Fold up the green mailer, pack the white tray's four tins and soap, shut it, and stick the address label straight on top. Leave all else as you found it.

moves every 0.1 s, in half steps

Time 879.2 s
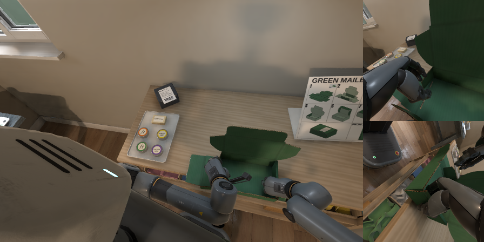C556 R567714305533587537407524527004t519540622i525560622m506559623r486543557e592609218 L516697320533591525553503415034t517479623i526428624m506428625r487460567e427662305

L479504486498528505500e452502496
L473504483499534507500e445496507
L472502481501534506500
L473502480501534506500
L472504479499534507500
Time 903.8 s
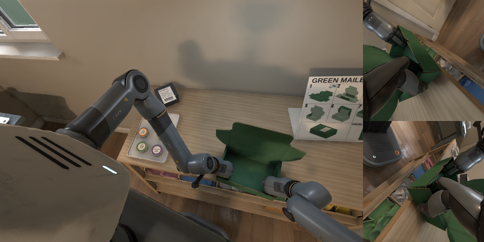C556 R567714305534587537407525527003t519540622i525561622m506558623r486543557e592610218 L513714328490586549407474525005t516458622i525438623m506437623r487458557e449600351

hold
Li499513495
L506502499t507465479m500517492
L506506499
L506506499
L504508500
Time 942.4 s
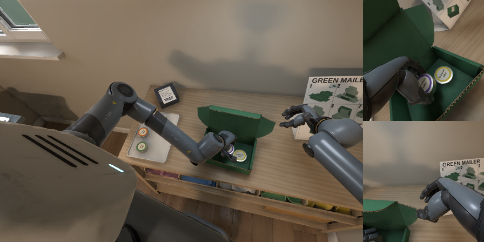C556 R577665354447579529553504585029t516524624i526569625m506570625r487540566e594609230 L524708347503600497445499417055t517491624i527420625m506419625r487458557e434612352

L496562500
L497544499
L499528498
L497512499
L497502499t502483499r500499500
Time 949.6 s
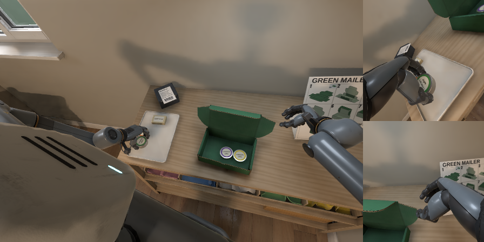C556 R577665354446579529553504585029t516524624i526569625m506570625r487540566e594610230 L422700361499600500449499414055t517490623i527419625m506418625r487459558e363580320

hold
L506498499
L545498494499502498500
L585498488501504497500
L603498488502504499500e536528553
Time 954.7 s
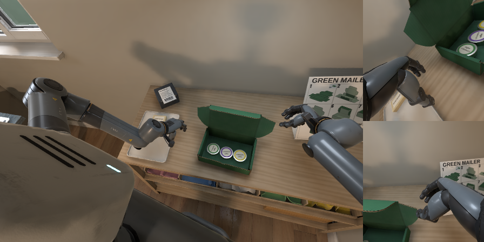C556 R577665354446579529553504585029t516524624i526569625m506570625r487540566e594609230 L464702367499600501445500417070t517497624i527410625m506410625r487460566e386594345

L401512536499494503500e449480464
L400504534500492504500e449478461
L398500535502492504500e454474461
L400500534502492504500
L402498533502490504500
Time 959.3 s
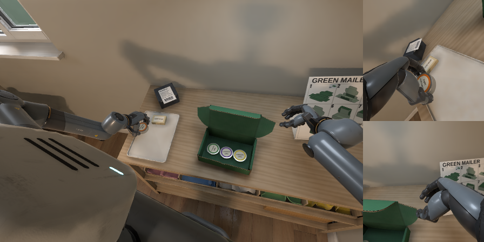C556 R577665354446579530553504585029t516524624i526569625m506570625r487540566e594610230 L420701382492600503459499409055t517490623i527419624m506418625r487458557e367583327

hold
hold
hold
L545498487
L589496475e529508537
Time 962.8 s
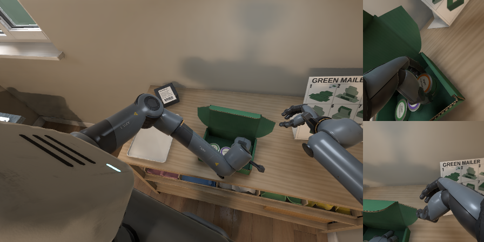C556 R577665354447579529553504585029t516524624i526569625m506570625r487540566e594609230 L538711342492600503458499409055t516490624i527419625m506418625r486457557e455619343

Lt501492500i500504500m500505500
L500500500t501500500i500500499m500501500
Lt500501500i500499500m500499500
Lt500501500i500498500m500498500
Lt500501500i500498501m500498500
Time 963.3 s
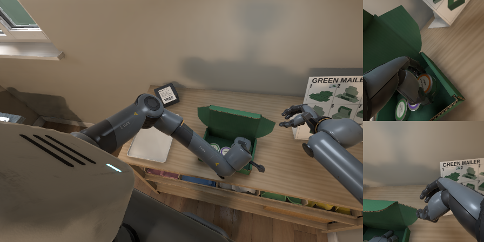C556 R577665354447579529553504585029t516524624i526569625m506570625r487540566e594609230 L538711342492600503459499409059t516492624i527417625m506416625r486457557e455619343

Lt500502500i500497500m500497500
Lt500505500i501494500m500494500r500501504
Lr500502506
Lt501503500r500502507
Lr500501505
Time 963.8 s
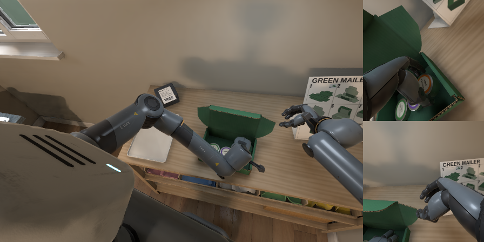C556 R577665354447579529553504585029t516524624i526569625m506570625r487540567e594609230 L538711342492600503459499409070t516497624i527411625m506410625r487460564e455619343

L498476501r500500504
L495432503499500498500r500500502e485458526
L471422514500498496500
L432450526499494494500
L405480535496492493500e406476537
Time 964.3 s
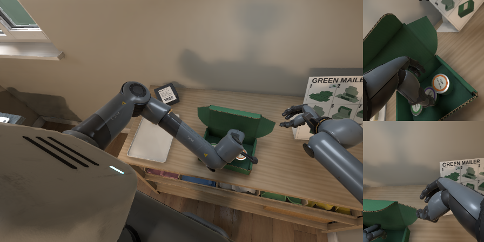C556 R577665354446579530553504585029t516524624i526569625m506570625r487540566e594609230 L529697345496600502461500408070t517497624i527410625m506410625r487460566e446611350

L397498540496492493500e400478529
L396504543498492492500e395480521
L399502544498492492500e395480512
L401500544497494495500e397476503
L399500545497494495500e400474495
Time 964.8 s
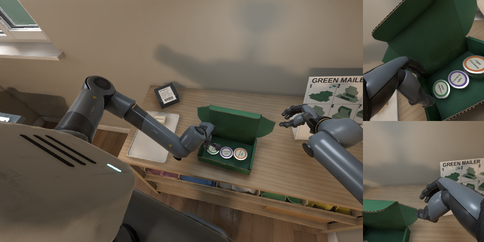C556 R577665354446579529553504585029t516524624i526569625m506570625r487540566e594609230 L501697357503600500468501405070t517497624i527410625m506410625r487460566e418605354

L401502549499494494500e403470489
L403506552496492493500e408472482
L406510553496492493500e414474476
L406510558499494494500e420478470
L408510561498494496500e431480469
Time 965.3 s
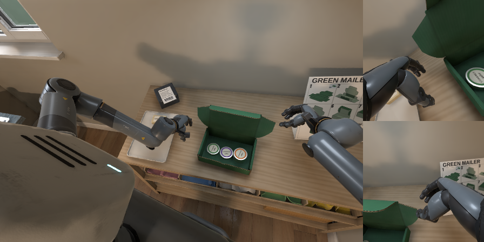C556 R577665354447579530553504585029t516524624i526569625m506570625r487540566e594609230 L475699371510599498474501403070t517497624i527410625m506410625r487460566e393598348

L412506564497494495500e440478469
L413504566499494494500e447476470
L414504567499494494500e459482475
L415506569497494495500e466484475
L417508570498494496500
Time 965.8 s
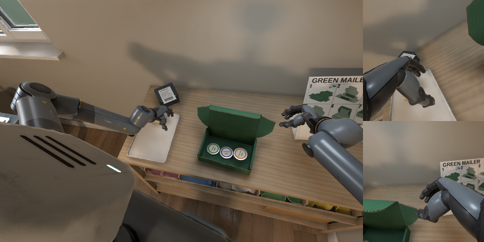C556 R577665354447579530553504585029t516524624i526569625m506570625r487540566e594609230 L451701390516599497480500402070t517497624i527410625m506410625r487460566e380592341

L417510570498492496500
L418510572498494496500
L438508554498496496500
L470502525
L494500506
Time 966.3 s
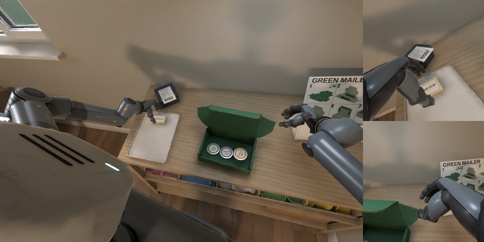C556 R576665354447579529553504585029t516524624i526569625m506570625r487540566e594609230 L436703403519598495483499401070t517497624i527410625m506410625r487460566e376594337

hold
hold
hold
L500526500t500498500i500502500m500503500
L501552502500498500500i500501500m500502500e514542508
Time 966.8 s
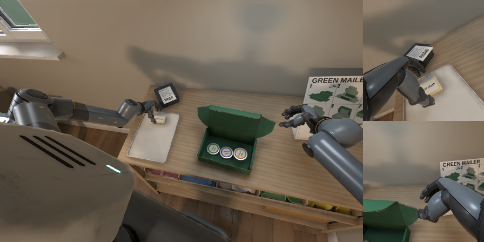C556 R577665354447579530553504585029t516524624i526569625m506570625r487540566e594609230 L436707403518598496484499401069t517496624i527411625m506411625r487460566e376595337

L500562500t500488500i500506500m500506499r500500499e515550508
L501556502t500500499i500501500m500501500r500500501e513550502
L499536498t500492500i500505500m500504500r500500499e506534499
Lt500504500i500498500m500498500r500500501
hold
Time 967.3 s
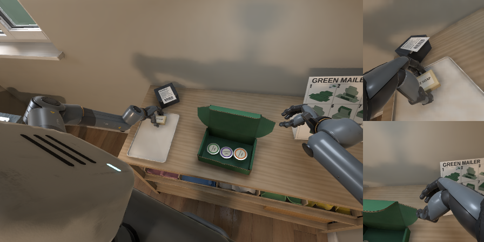C556 R577665354447579529553504585029t516524624i526569625m506570625r487540566e594609230 L436716403518598496484499401060t517491624i527414625m506414625r487460566e379605338

hold
hold
hold
L499500503
hold
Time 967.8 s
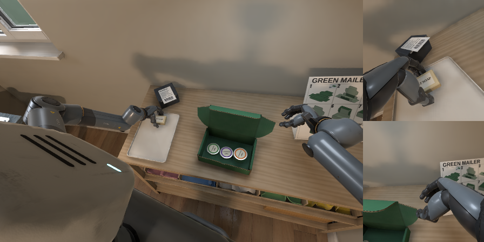C556 R577665354447579529553504585029t516524624i526569625m506570625r487540566e594609230 L436716403518598496484499401065t517494624i527413625m506412624r487460567e379605338

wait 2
Lt500495500i500505500m500506500
Lt500489500i499511500m500511500
Lt500489500i499512500m500512500
Lt500499500i500502500m500501500
Lt500496500i500500499m500500499r500500499
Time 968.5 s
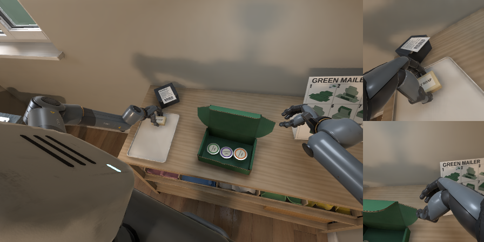C556 R577665354447579529553504585029t516524624i526569625m506570625r487540566e594609230 L436716403518598496484499401051t517488624i526421625m506421625r487460567e379605338

Lt501489499i500502500m500503499r500500497
Lt501484498i500506500m500507499
Lt501487498m500507499r500500497
Lt501485497i499510498m500510498r500500497
Lr500500497
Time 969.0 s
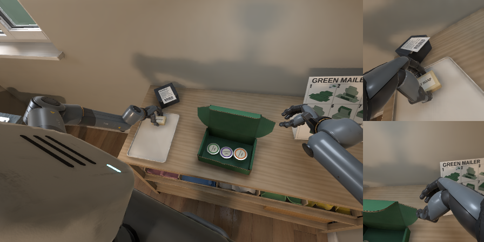C556 R577665354447579529553504585029t516524624i526569625m506570625r487540566e594609230 L436716403518598496484499401047t517485623i526422625m506422624r487459562e379605338

L500482500i499509499r500500497
L502450499t501483498r500500497
L511428494
L522428486r500499498
L521448484
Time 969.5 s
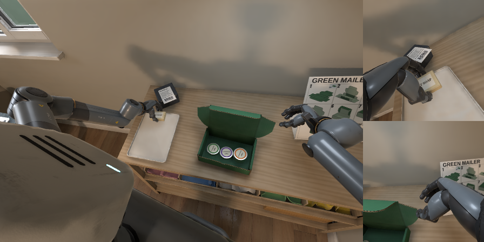C556 R577665354447579529553504585029t516524624i526569625m506570625r487540566e594609230 L439702401519598496484499401047t516486624i526422625m506422624r487459558e377594338

L511476492
Lr500499499
hold
hold
L537494468
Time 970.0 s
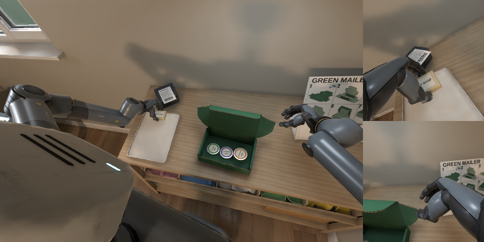C556 R576665354447579529553504585029t516524624i526569625m506570625r487540566e594609230 L440700400518598496485499401047t516485624i526422625m506422624r487458557e376592338

L574490439e514498513
L588494427502502499500e525502521
L588498427
L587500430
L586502433
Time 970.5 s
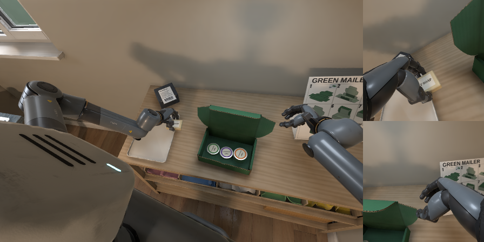C556 R577665354447579529553504585029t516524624i526569625m506570625r487540566e594609230 L464699381519598496484500401047t516486624i526422625m506422624r487458557e383594343

L589498433e549528528
L592494434e557524530
L592486439e561522528
L593478440e569520526
L596482441499502498500e574522523
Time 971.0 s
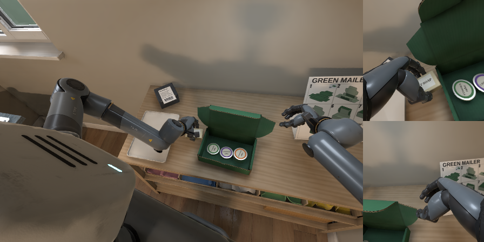C556 R577665354447579530553504585029t516524624i526569625m506570625r487540566e594609230 L490696364519598496483499401047t516486624i526422625m506422624r487458557e398601351

L595490444e583530519
L595488448e585530513
L596488450e589526509
L585506456e584532500
L570528465e573538492
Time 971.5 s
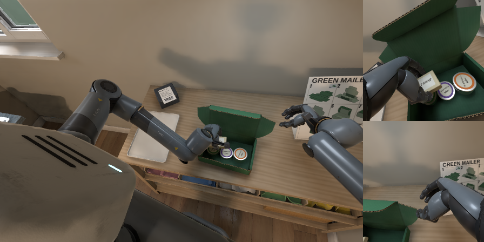C556 R577665354447579529553504585029t516524624i526569625m506570625r487540566e594609230 L515697351519598496483499402047t516486624i526422625m506422624r487458557e422609354

L535548481e543540488
L503562496e516538487
L489556501500500500500e503530489
L489542501e502522492
L496522500
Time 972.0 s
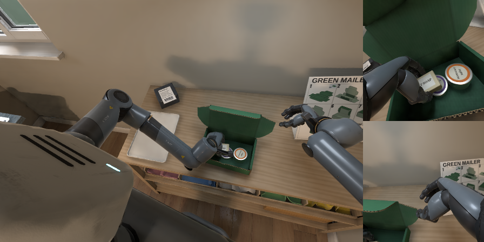C556 R576665354447579529553504585029t516524624i526569625m506570625r487540566e594609230 L516710350518598496483499401047t516486624i526422625m506422624r487458557e428618351

L500506500
Lt503483498r500499499
hold
Lt502487498i500506499m500506499
R498502501 Lt500496500i500502500m500502500r500501500
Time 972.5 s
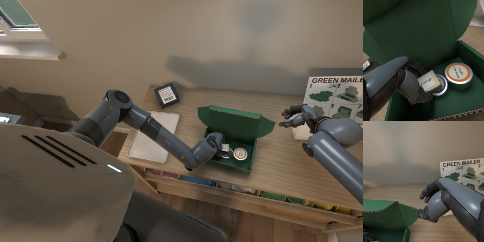C556 R577665354447579529553504585029t516524624i526569625m506570625r487540566e594609230 L516710350518598496483499402048t517486624i526422625m506422624r486457556e428619351

R497504499501502502500 L500492500t499501500i500499500m500499500r500501501
R496506500 L500454500t499501500i500499500m500499500
R496506500500502500500 L496414505500498496500t499501500i500498500m500498500e476452518
R496506500500504500500 L481404524500494487500t500502500i500498500m500498500e448444517
R495506498 L464414542497488479500t500505500i501495500m500495500r500500501e421452509
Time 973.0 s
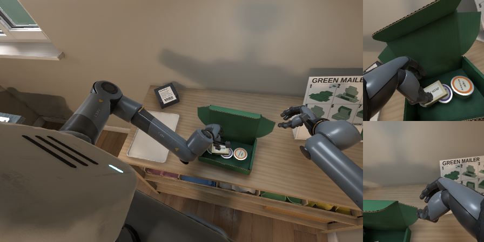C556 R576667354447579531555504583029t516524624i526569625m506570625r487540566e593612230 L514693353525597497486500401053t516489624i527419625m506419625r487458557e421610353

R494506501500502500500 L446424547496486475500t500505500i501494500m500494500r500501505e402456499
R494506501501502502500 L434430545495490473500r500501505e390454487
R496506500 L424434544496492475500i500498500r500501506e384448474
R497506499500502500500 L420438546496494475500r500501505e383446461
R497504499500504500500 L426444561496498475500e397448453
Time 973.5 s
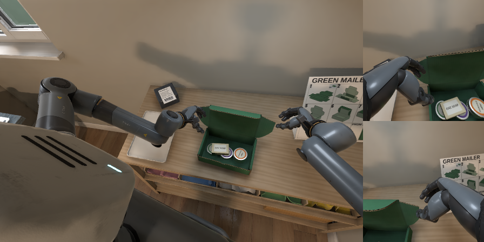C556 R575669354447578532557505582029t516524624i526569625m506570625r487540567e592614230 L495674366549587496494498400063t516493624i527414625m506414625r487460565e392597348

R496504500 L439454576495500478500
R496506500500502500500 L465476594495502478500r500500501
R496508502501502502500 L492498598493502479500
R499506503 L503504564
L505502522498500496500
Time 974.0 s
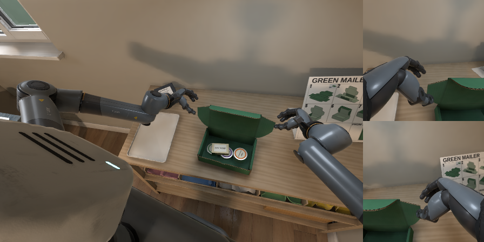C556 R574670355447578534558505581029t516524624i526569625m506570625r487540566e592616229 L490670386562578491493495400063t516493624i527414625m506414625r487460567e381592342

hold
hold
R499498498
hold
hold
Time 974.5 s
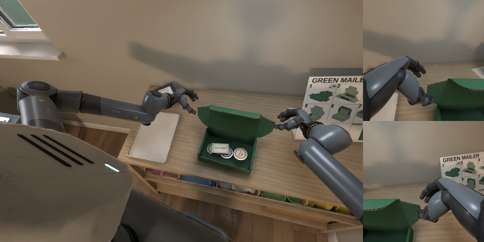C556 R574670354447578534558505581029t516524624i526569625m506570625r487540566e592616229 L490669386562578491493495400063t516493624i527414625m506414625r487460567e382592342

L502502499
hold
hold
hold
hold
R489518508 L512520493502500499500t500495500i500505500m500506500
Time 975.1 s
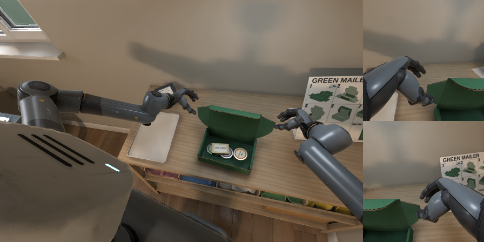C556 R574670354447578534558505581029t516524624i526569625m506570625r487540566e592616229 L490670386562578491493495400063t516493624i527414625m506414625r487460567e382593342

R476536518 L524538485502498499500t500490500i499511500m500511500e520534512
R470544521 L530546488t500489500i499511500m500512500e529536516
R474540519 L531540494t500490500i499512500m500511500
R482526510 L519524497t500491500i499506500m500505500
Lt500497500i500504500m500504500
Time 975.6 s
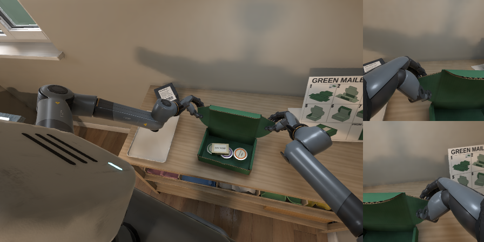C556 R567680359447578533558505581029t516524624i526569625m506570625r487540566e588626234 L497680384562578492494495400034t516479624i526429625m506429625r487460567e388601345

L499498498t500496500
Lt501496499i500504499m500503499
Lt500498500i500501500m500501500
R501500502
R503500501 Lm500499500
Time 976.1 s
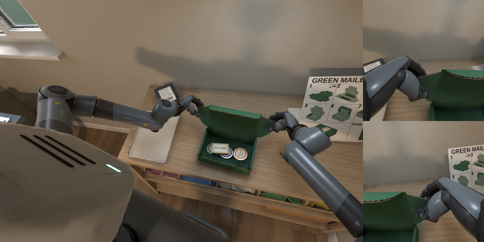C556 R567679359447578534558504581029t516524624i526569625m506570625r487540566e588626234 L497679384562578493494496400028t517476624i526431625m506431625r487460567e388601345

R503498501 L498500501
hold
hold
hold
Rt500507500i500495500m500495500 Lt500494500i499506500m500504501
R500500500
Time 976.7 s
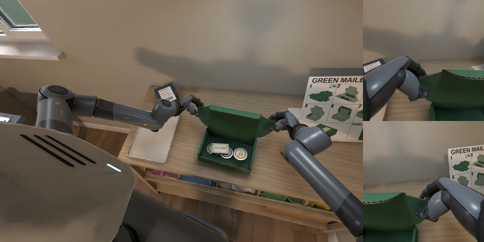C556 R568679359447578534558504581024t516527624i525567625m506567625r487540566e588626234 L497679384562578493494496400024t516473624i525434625m506432625r487460567e388601345

Rt500507500i499495500m500495500 Lt500494500i499506500m500505500
R500500500t500506500i499495500m500495500 Lt500494500i499506500m500506500
Rt500505500i499495500m500495500 Lt500495500i499506500m500506500
Rt500506500i499494500m500495500 Lt500495500i499507500m500506500
Rt500506500i499494500m500495500 Lt500494499i499507499m500506499
